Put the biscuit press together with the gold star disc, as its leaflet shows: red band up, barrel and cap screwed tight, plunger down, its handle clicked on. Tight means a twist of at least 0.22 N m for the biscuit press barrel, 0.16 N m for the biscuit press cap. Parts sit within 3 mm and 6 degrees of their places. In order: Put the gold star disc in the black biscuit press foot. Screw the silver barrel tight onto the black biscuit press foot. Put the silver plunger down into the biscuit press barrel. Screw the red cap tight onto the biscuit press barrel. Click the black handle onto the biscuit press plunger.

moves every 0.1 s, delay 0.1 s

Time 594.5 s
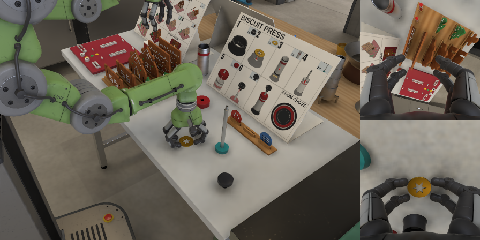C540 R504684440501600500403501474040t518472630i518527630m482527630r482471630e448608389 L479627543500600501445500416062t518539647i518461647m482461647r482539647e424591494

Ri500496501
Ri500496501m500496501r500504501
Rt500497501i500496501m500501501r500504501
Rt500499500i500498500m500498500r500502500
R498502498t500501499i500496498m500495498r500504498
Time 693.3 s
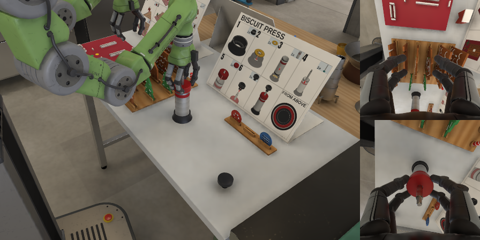C540 R502648472499600500558501581040t519472646i518528646m482527646r482473645e459606410 L449637543501600499577500563057t519537647i518464646m482464647r482537646e406595482

R499505499
R499511499
R499516498
R500519498500502500500
R500519499499511501500
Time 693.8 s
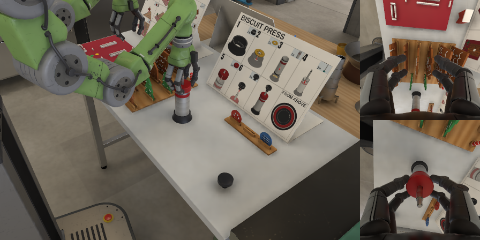C540 R502649472500600501559499581039t519472645i518527645m482526645r482472645e459606410 L448636543501600499577500563057t519537647i518464646m482464647r482537646e406595483

R499519498499523501500
R499518497499536501500
R499518496499543502500
R499517495499540502500
R499517494498532501500
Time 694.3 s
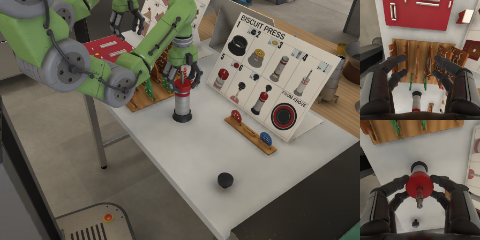C540 R503649473500600502592499539039t520472645i518527645m482526644r482472645e459607411 L448637543501600499577500563057t519537647i518464646m482464647r482537646e406595483

R498517494498519501500
R498517494
R498517494
hold
R498515494t499521494i500471490m500471490r500530490
R498506496t500507498i500489498m500489498r500511498
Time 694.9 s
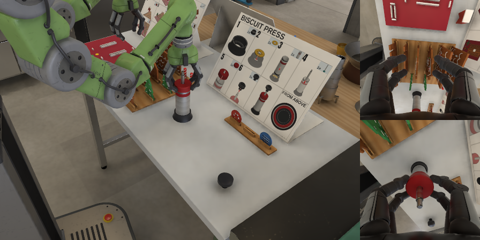C540 R503649473501600502598499518039t520472645i518527645m482527645r482472645e459608411 L448637543501600499577500563057t519537647i518464646m482464647r482537646e406595483

R499497497t500499500i500500501m500500501r500500501
R499496498t500498500i500501500m500501500r500499500
Rr500499500
R498497498t500499499i500501499m500502499r500499499
R498496498t499495500i500505500m500506500r500495500
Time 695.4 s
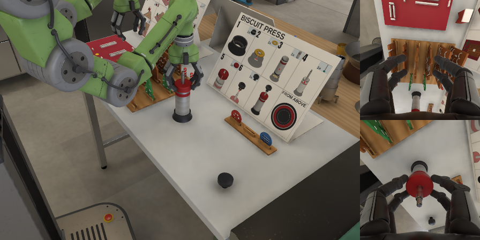C540 R503648473500600500598500517045t520469645i518530645m482529645r482469646e459607411 L449637543501600499577500563057t519537647i518464646m482464647r482537646e406595483

R499490498500494500500t499491501i500509501m500511501r500491500
R499483498500488500500t499492501i500510501m500509501r500492501
R499474499500482500500t499496501i500506501
R499469497500477500500
R502469489500478500500i500500501
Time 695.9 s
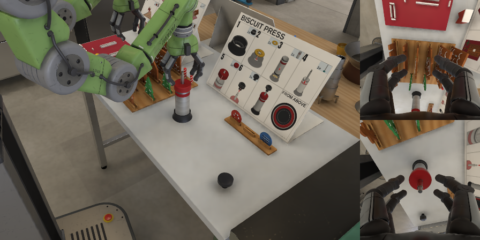C540 R502637472500600501591500542064t519461646i518540646m482539646r482461646e460602412 L449637543501600499577500563057t519537647i518464646m482464647r482537646e406595483

R507474478500483500500i500499500
R513490463500496501500
R519507450499509501500
R522516443499515500500
R523518440499517500500
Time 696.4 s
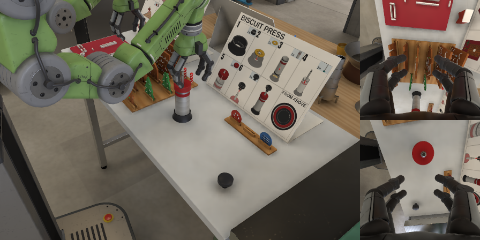C540 R509633455499600501588500547063t518461647i518539646m482539646r482461646e459599404 L449637543501600499577500563057t519537647i518464646m482464647r482537646e406595482

R522518441499517500500
R521517442499517500500
R520519444499517500500
R520523444499517499500
R520529447500517499500
